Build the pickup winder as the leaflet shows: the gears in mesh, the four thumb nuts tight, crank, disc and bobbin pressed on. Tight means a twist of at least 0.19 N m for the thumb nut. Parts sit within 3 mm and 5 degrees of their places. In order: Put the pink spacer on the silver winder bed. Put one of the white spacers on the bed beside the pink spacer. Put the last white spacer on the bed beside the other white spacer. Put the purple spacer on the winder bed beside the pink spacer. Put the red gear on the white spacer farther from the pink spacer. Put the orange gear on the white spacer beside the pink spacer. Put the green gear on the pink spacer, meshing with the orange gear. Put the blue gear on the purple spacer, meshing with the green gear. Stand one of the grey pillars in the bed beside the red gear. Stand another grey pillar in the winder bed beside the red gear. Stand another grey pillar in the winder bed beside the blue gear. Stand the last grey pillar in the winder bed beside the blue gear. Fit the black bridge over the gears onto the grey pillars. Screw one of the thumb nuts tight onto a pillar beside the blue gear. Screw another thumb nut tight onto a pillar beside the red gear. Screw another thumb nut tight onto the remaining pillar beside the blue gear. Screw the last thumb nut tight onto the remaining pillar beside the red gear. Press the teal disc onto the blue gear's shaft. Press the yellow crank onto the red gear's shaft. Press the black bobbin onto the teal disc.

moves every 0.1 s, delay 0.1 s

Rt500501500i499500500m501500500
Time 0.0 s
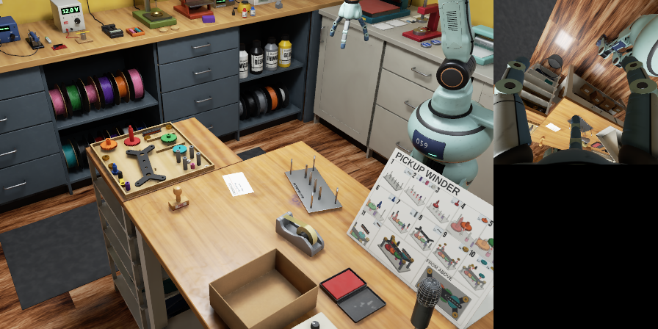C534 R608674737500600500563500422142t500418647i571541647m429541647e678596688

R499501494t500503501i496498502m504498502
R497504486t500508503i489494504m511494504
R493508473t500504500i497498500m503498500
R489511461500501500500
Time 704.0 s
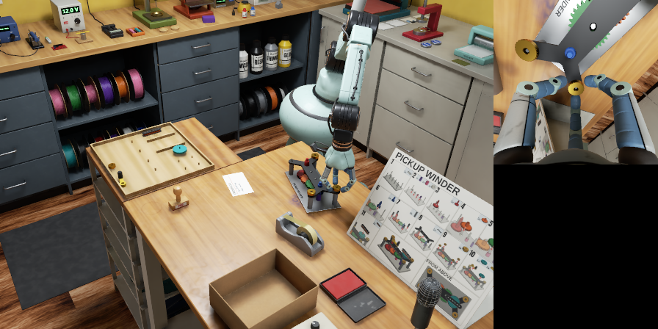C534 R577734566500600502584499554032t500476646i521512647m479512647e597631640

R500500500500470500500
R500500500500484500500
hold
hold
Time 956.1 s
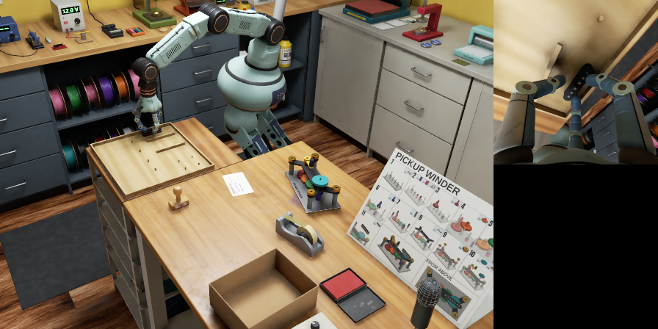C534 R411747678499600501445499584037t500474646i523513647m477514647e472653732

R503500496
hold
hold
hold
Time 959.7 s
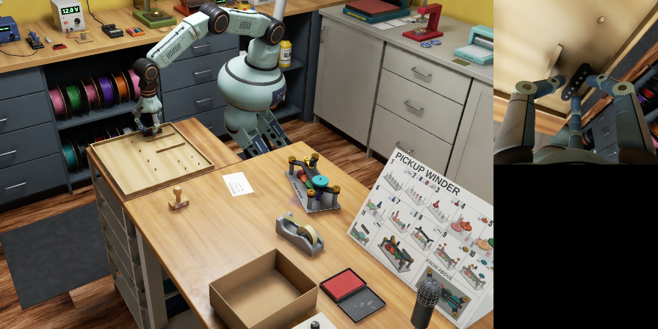C534 R411747678498600501445498584037t500474646i522514647m477514647e472653732

R502503498
hold
R500500499i500500499
hold
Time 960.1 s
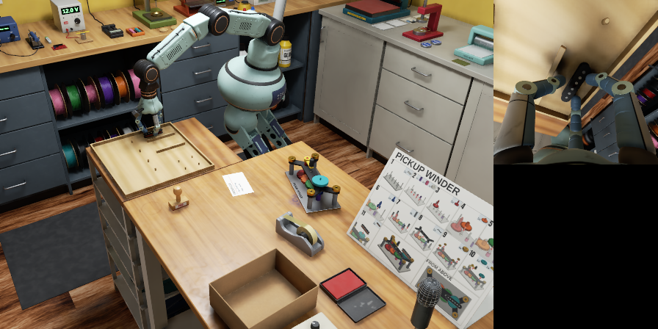C534 R411748677499600501445498584037t500474646i524512647m477514647e472654732

Ri499501500
Ri499501500
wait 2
R499500501
R499500502
R499501502
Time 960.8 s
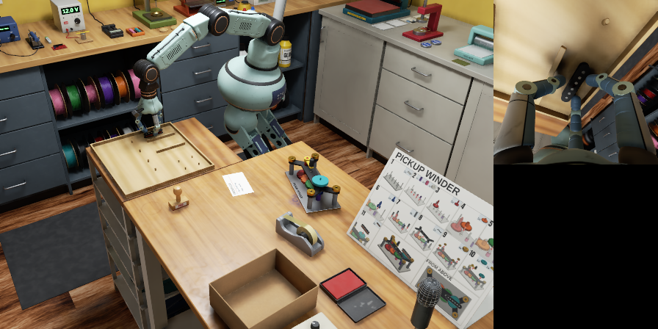C534 R411748677499600501445499584037t500474646i523513647m477514647e472654732

R500502501
R501503500
R501503500
R500503500
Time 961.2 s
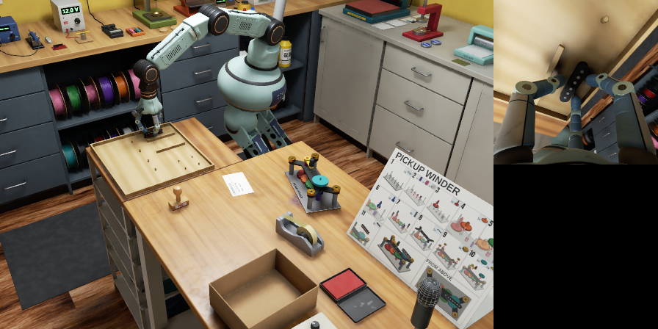C534 R411749678499600501445499584037t500474646i523513647m477514647e472654732

hold
R500501500
R500501500
hold
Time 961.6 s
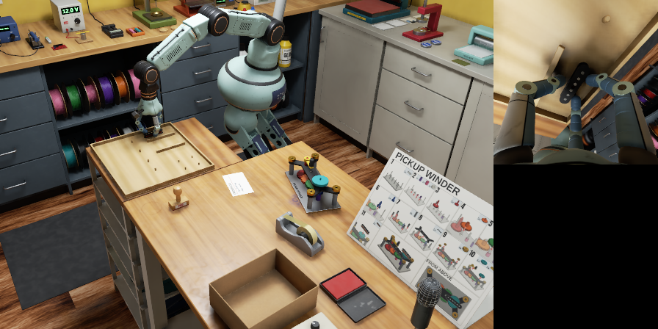C534 R411749678499600501445499584037t500474646i523513647m477514647e472655732

hold
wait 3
Rt500510500i495497500m505497500
hold
Rt500505500m505497500
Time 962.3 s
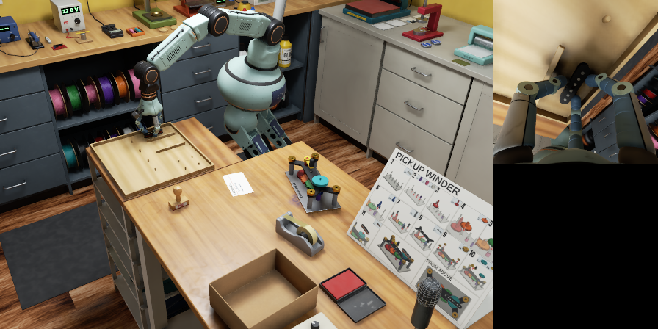C534 R411750678499600501445499584031t500479647i521512647m479512647e472655732

Ri499500500m505497500
Rt500503498i497498498m503497498
Rt500509497i492495496m507495496
Rt500513495i487491494m511493494
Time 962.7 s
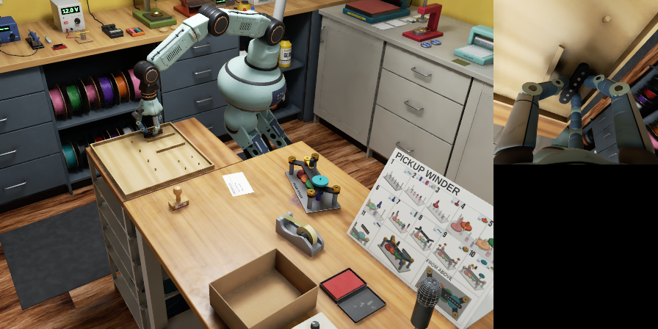C534 R411750678499600501445499584025t500480647i518511646m483511647e472655732

Rt500513495i488491494m511493494
Ri492491496m509491495
Ri495491496m505491496
Rt500511495i496491497m503491497
